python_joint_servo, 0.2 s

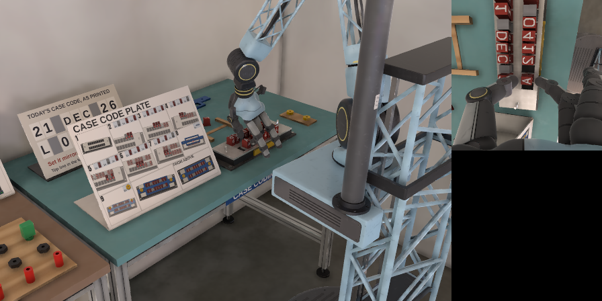R joints 35 22 54 140 -58 37 -119, 487 37 77, 13 -20 -97, -99 -11 -11, 33, tips 0 -29 175, 30 112 167, 0 27 178, -30 112 166. Torso joints 447. Base. Camera -608 1047 830, 67 -56 -48, -64 -77 0
arm.servo_j([0.619, 0.382, 0.947, 2.449, -1.007, 0.646, -2.077])
arm.gripper.move(0.033)
arm.move_thumb(0.000, -0.029, 0.175)
arm.move_index(0.030, 0.112, 0.167)
arm.move_middle(0.000, 0.027, 0.178)
arm.move_ring(-0.030, 0.112, 0.166)
torso.move(0.447)
base.move(0.000, 0.000, 0.000)

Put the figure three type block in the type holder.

arm.servo_j([0.658, 0.378, 0.980, 2.374, -0.914, 0.705, -2.166])
arm.gripper.move(0.039)
arm.move_thumb(0.000, -0.032, 0.175)
arm.move_index(0.030, 0.123, 0.158)
arm.move_middle(0.000, 0.030, 0.178)
arm.move_ring(-0.030, 0.121, 0.159)
